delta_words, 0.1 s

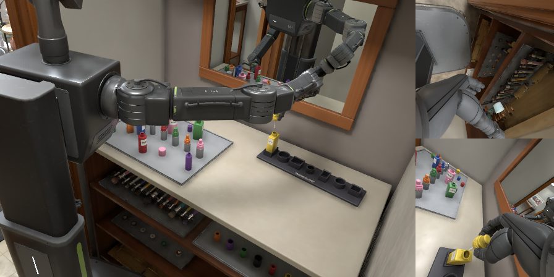R 302 617 1102, -1 100 0, -47 -1 88, 21, tips 13 21 105, 20 55 106, 5 54 105, -9 36 47, -18 35 43. L -426 907 941, 90 -22 37, -25 -97 3, 81, tips 13 10 103, 18 -89 104, 3 -90 105, -11 -90 102, -24 -88 86. Base. Camera 1621, 4 56 83, 100 -8 0

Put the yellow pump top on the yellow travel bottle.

R right 9 down 13 near 2 tipright 1 close 15t502517496i499490497m500494498r500500500l500500500 L right 0 tipaway 0i500500500 B500500500
